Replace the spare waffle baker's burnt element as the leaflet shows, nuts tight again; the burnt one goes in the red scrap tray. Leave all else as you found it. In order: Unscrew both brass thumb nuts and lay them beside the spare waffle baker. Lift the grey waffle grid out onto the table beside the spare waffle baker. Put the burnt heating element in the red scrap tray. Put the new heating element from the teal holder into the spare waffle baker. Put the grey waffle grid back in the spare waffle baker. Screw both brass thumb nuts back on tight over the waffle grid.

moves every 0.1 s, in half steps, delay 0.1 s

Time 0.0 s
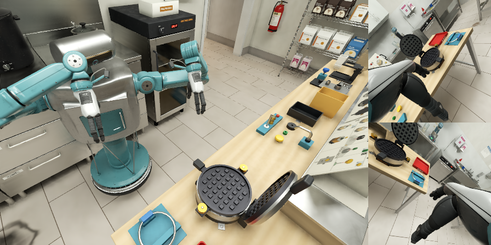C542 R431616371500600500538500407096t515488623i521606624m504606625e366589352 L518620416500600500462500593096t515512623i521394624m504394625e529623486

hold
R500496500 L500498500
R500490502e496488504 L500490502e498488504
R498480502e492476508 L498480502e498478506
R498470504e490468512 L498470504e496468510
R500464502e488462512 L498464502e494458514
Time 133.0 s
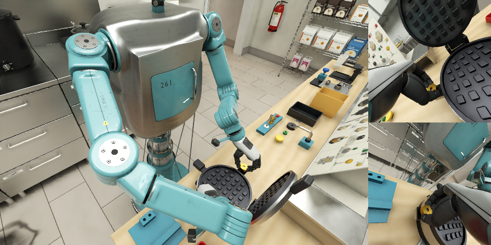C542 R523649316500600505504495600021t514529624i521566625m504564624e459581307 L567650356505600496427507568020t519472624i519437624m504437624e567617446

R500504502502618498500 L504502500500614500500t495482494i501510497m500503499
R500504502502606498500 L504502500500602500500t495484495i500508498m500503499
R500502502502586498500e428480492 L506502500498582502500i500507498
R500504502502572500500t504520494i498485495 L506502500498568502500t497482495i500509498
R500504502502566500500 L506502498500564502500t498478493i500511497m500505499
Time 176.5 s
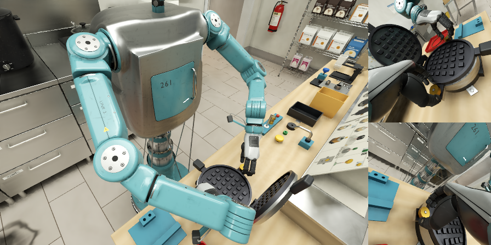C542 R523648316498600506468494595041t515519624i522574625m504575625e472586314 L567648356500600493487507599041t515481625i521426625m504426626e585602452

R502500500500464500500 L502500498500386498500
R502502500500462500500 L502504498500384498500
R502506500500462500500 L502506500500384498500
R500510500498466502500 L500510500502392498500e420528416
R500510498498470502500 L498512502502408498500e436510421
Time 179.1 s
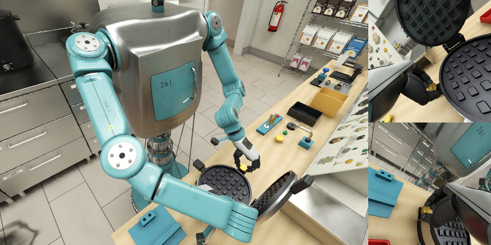C542 R522650316498600506483494598020t516529623i522562624m504565624e466588313 L567650356505600496429507570021t517472624i520435624m504437624e573613446

R504502504502548498500t502525491i498487495 L504498496498554500500t498473490i500516495
Rt502523492i498488496m500493498 Lt499474490i500515495
R506502502502504500500t502524491i498487495
Rt503527489i499485494m500492497 Lt501473490
Rt503528489i499484494 Lt501471489i499516495
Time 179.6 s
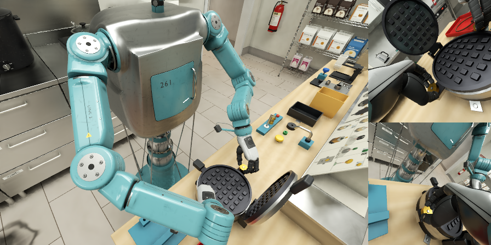C542 R522650316500600507512493599020t515529623i521563624m504566624e459590311 L567650356504600494455507589022t515472624i522435624m504436624e578609450

R506502502500502498500m500491497 L504498496498504500500t501470489
R506502502500514498500t503529489i499483494e484498494 L504498496500514500500m501506498
R506500502500526500500 L504498496500526500500i499516494
R506502502500536500500 L504498496498536500500t501471489
R506502502500540498500 L504498496498538500500
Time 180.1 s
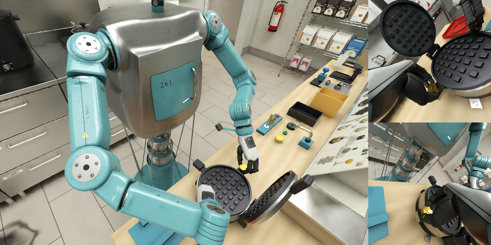C542 R522650316501600506524494597020t516529624i522563624m504565624e453590310 L567650356503600494467507594022t515473624i522436625m504436624e582606452

R506502500500526498500t503528489i499485494 L502498496500526500500
Lt499472490i499515495m500505498
R508502500 L500498496498504502500
Rt506527490i498487495
hold
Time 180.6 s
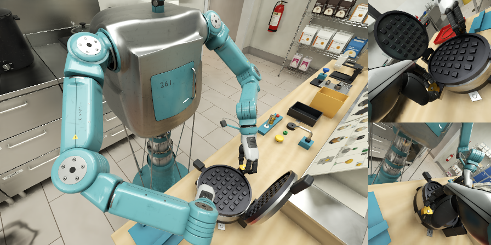C542 R522650316502600506538494592020t513529623i522562624m504566625e449591310 L567650356501600493481507598022t517472624i522435625m504437624e584604453

Rt504521493i498490496m501493497 Lt498480494i499511497m501503499
Rt501507498i500496499m500498499 Lt499493499i500504499m500501500
Rt500499500i501500500m500501500 L502498496t500501500i500499500m500499500
Rt500499500i500501500 L502498496500502500500t500501500m500499500
Rt500499500i500502500m500502500 Lt500501499i500498500m500498500
R504500498500502500500t500499500i500502500m500503501 Lt499501499i500497500m500497500
Rt500494500i500506500m500507501 Lt499504499i500494500m500494500
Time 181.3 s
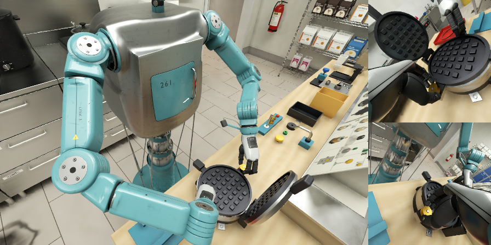C542 R523650316502600506538494592025t514526624i523565624m504567624e450591310 L567650356501600493481507598028t518477624i521433625m504435624e584603452

Rt500488500i499514501m500514501 Lt498510500i500489501m500489501
Rt501490500i498514500m500515500 L500500500t498509500i500492500m500490500
R500502502t501495500i499507500m500513500 Lt498505500i500495500m500493500
Ri499501500m500503500 Lt499500500m500497500
Rm500496501
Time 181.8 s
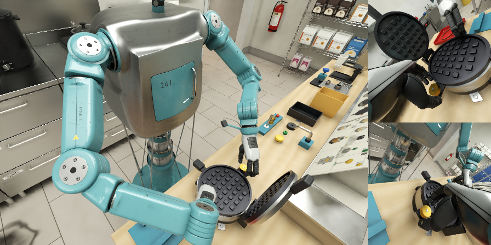C542 R523650316502600506539494592051t514516624i521578625m504584625e450591310 L567650356501600493481507598048t515485624i521423625m504423625e584603452

R500500500m500494501
R500498500 L500498500
R500494498i500500501m500498500 L500494500
R500484498 L500482500
R500476498 L500474500
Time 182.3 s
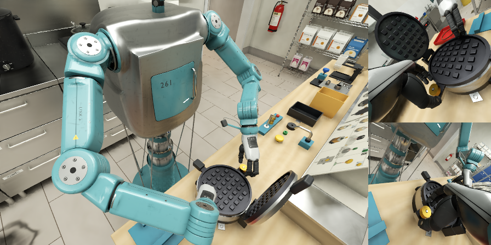C542 R523649316502600506539494592047t515516624i521578626m504578626e449590309 L567649356501600493481507598047t515484624i521423625m504423625e584603452

R502472500 L500472500
R502474500 L498476500
R500484500 L500486500
Ri500500499
hold
